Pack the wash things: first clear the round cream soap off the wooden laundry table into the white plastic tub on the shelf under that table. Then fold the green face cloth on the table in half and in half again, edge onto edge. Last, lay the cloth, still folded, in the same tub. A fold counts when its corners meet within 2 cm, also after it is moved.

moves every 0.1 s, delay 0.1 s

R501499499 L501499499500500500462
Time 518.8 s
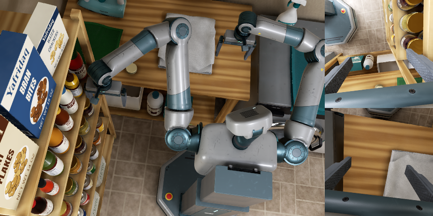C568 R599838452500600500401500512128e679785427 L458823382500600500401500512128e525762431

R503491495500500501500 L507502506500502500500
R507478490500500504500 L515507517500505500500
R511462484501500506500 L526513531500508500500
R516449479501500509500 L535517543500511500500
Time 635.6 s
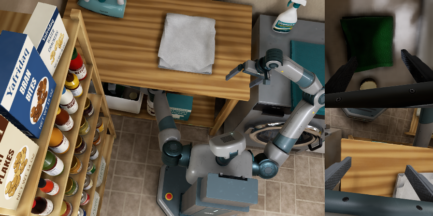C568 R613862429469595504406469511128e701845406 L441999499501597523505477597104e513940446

L501467504
L500479502
hold
hold
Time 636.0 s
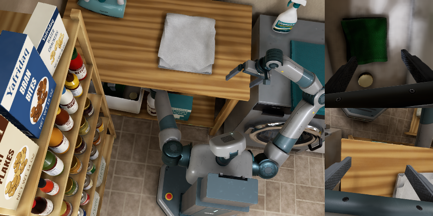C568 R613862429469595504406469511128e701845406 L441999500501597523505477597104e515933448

hold
hold
hold
hold
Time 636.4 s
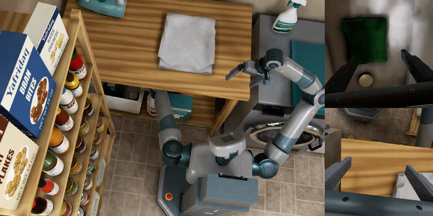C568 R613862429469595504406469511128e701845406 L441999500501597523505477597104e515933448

L501498500
hold
L500498501
L500498500
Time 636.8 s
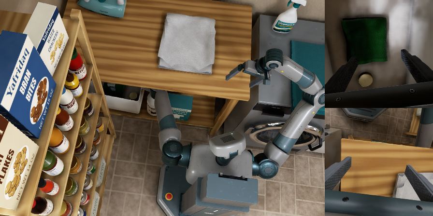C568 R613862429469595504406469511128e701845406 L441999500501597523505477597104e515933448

hold
hold
L498500499500503504500
L496501498499507508500
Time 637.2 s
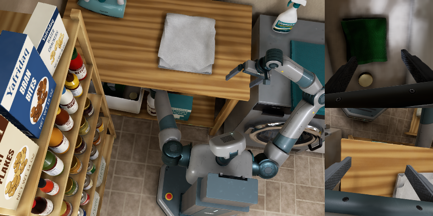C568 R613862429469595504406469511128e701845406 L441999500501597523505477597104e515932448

L494502497499511513500
L492502496498514517500
L491501495498515518500
L491499493497516519500
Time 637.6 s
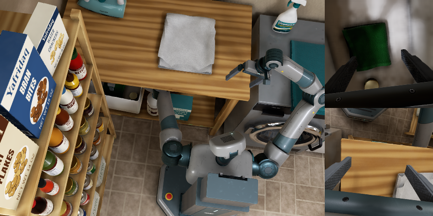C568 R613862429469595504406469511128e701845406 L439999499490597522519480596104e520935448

L491496493497517519500
L492494491497517519500
L492490490497517519500
L493487489497517518500
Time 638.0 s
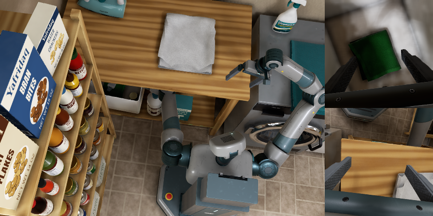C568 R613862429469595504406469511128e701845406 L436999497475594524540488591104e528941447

L495483488497518518500
L495479486497518518500
L496474484498519517500
L497468482499519517500
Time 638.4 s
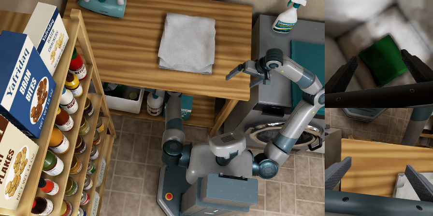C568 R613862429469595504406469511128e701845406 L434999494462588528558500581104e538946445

L499462479499519516500
L501454477500520516500
L503447474501520515500
L504441472503520513500
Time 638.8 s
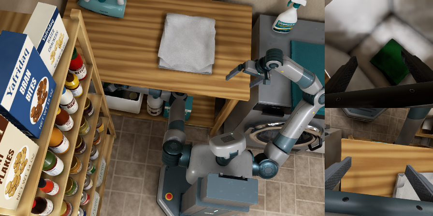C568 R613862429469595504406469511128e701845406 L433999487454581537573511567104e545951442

L505442474504518511500
L505448477504515509500
L504465485
hold
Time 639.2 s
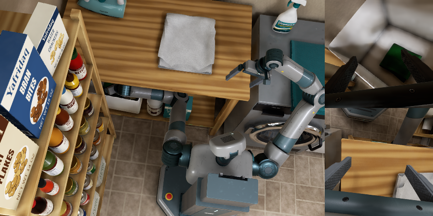C568 R613862429469595504406469511128e701845406 L434982479453573549583518553104e548954441

L501492497
L500497499500501500500
L500498499
hold
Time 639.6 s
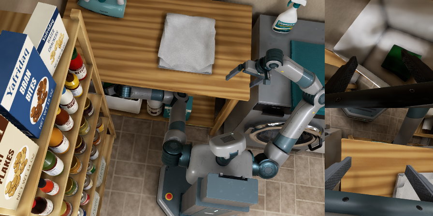C568 R613862429469595504406469511128e701845406 L435979478453572551584519550104e547954441

L501501500500500499460
L502510503499496497460
L503521507497493494460
L505534511495488491465
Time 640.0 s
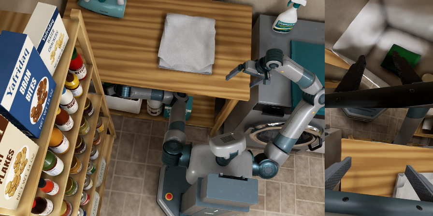C568 R613862429469595504406469511128e701845406 L435981478454573550584518552051e547954441

L505542513494485488500
L507547514493482487500
L507547515493481487500
L508546514493481487500
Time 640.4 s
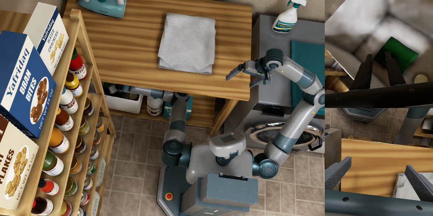C568 R613862429469595504406469511128e701845406 L437994483456582537576512564029e548951442

L507544513493481488500
L507541512492481488500
L508539510492481488500
L508536508492481487500
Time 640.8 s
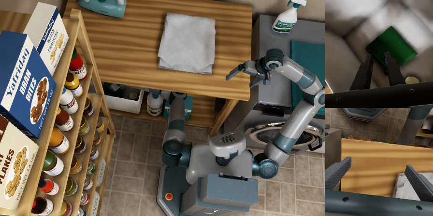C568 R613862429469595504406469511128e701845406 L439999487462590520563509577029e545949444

L508533504493481487500
L507530500493481487500
L507529496493481487500
L507527493493480487500
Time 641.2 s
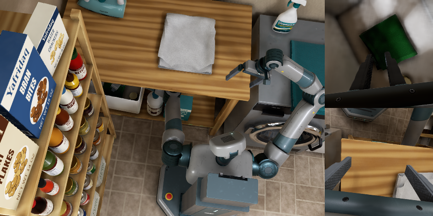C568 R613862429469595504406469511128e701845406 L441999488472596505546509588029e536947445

L506526491493480487500
L506525488493480488500
L506524487493481488500
L506521486493483489500
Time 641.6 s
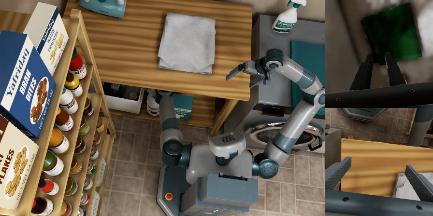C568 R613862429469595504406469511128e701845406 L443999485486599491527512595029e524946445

L505517488494486491500
L504510491496490494500
hold
hold
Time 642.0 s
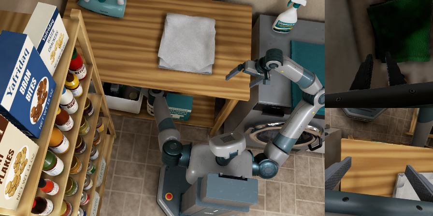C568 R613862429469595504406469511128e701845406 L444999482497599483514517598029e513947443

hold
hold
L500506499500500500504
L501514499
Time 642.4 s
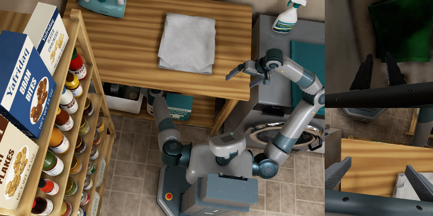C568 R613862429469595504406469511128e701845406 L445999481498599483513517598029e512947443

L501522498
L501525498
L501524498
L501520499
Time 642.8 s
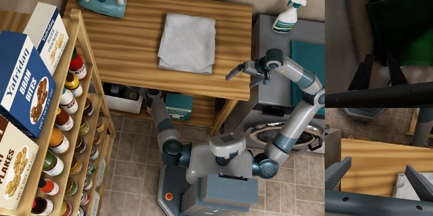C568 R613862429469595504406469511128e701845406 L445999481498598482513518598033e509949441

L501516500
L500512499
L500508499
hold
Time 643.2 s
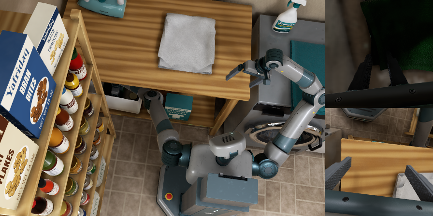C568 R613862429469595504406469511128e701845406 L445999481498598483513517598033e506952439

hold
hold
L500500501501500500500
L501498504502500500500
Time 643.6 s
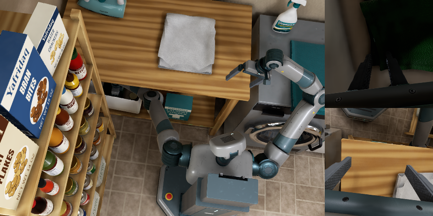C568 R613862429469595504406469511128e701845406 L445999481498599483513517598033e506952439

L501498510505500499500
L503499516507500499500
L503501522510500499500
L503501525512500499500
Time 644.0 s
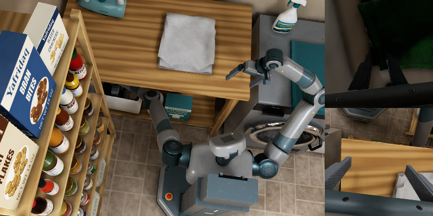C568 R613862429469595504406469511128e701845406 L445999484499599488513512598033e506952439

L503501524513501499500
L503501521513500499500
L503500514
L501500507505500500500
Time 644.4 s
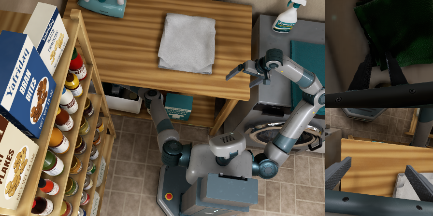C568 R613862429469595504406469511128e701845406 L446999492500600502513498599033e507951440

hold
hold
L501499500
hold
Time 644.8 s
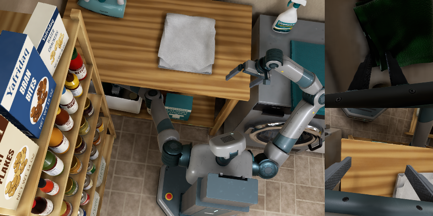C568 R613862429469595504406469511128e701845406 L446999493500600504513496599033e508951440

L501499500500500500490
L501499500500500500490
L501499500500500500490
L500499499500500500490
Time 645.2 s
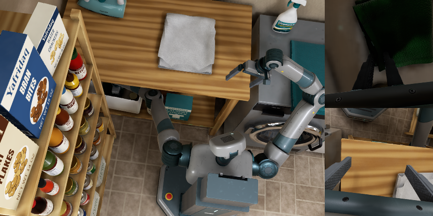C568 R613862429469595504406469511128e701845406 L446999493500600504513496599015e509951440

L500499499500500500492
L500500499500500500493
L500500499
hold
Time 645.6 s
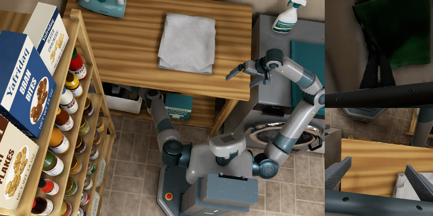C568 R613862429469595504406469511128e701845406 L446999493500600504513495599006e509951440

hold
hold
hold
hold
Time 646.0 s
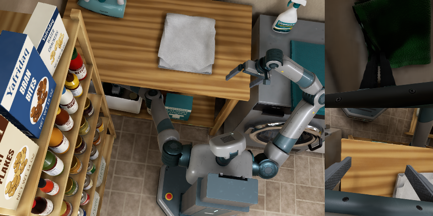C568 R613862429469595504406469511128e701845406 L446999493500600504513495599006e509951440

hold
hold
hold
hold
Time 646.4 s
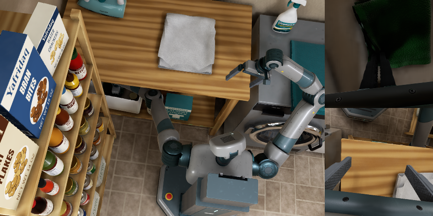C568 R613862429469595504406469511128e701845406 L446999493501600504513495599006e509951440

hold
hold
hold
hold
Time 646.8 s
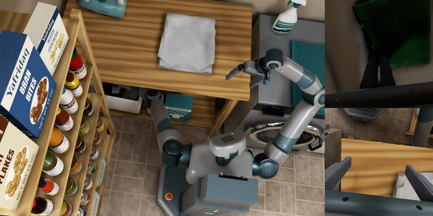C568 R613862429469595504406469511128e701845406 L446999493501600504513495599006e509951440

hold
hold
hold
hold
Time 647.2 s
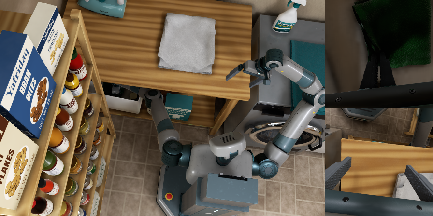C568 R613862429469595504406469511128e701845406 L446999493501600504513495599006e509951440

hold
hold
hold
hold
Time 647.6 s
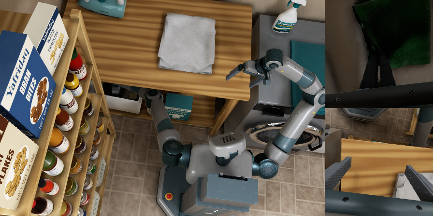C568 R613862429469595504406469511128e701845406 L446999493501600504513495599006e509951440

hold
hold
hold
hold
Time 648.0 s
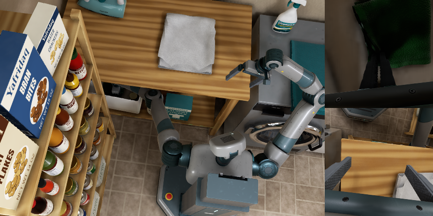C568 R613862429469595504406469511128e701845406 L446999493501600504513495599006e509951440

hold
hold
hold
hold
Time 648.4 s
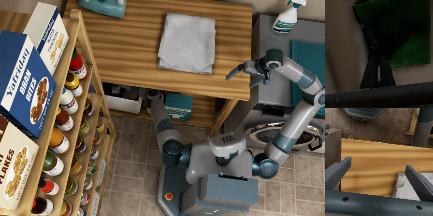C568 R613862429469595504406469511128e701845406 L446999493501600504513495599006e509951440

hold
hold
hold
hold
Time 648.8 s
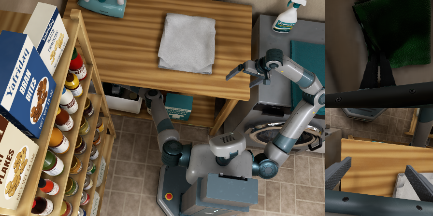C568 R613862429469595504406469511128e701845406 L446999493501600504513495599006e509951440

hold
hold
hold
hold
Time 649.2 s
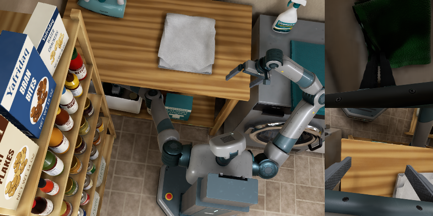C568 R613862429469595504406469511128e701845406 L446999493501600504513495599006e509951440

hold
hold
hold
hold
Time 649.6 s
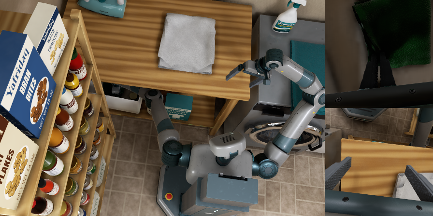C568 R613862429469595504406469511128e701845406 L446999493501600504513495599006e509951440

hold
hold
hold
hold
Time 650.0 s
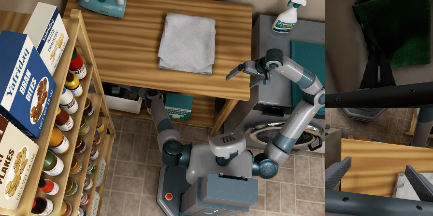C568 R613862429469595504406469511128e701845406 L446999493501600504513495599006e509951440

L500494498
L500488498
L499480497499500500500
L498475496497500500500
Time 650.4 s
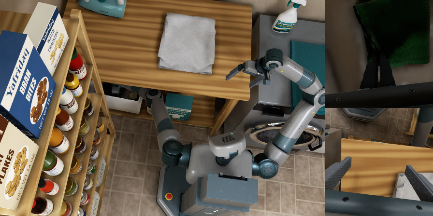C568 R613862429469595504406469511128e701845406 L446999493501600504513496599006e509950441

L497476494
L497481492496500500500
L498487493
hold
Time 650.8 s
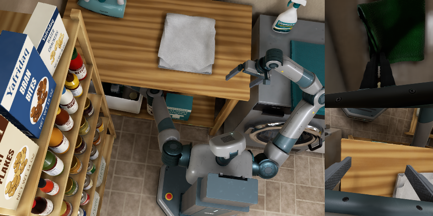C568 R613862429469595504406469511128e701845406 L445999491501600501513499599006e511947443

hold
hold
hold
L500492499
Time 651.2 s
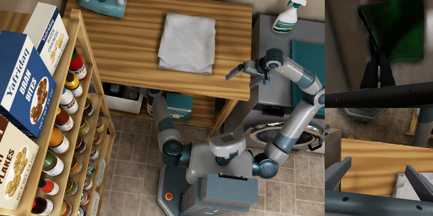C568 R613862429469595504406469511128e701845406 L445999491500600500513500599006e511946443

L499486498
L499484497
L499487495
L499499492499500501500
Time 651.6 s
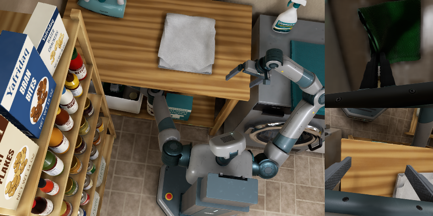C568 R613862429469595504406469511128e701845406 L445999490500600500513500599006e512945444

L499511490498500501500
L499522489497500501500
L499527491497500500500
L500525493497500500490
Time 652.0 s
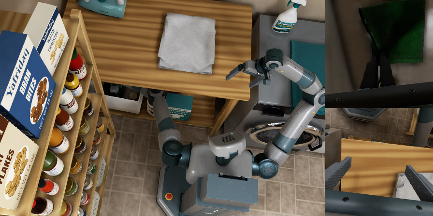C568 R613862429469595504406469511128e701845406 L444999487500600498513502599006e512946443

L500520496498500500500
L500512498
hold
hold
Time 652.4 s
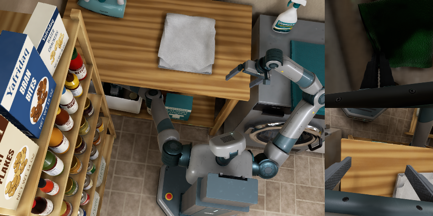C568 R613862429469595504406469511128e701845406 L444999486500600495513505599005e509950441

hold
hold
hold
hold
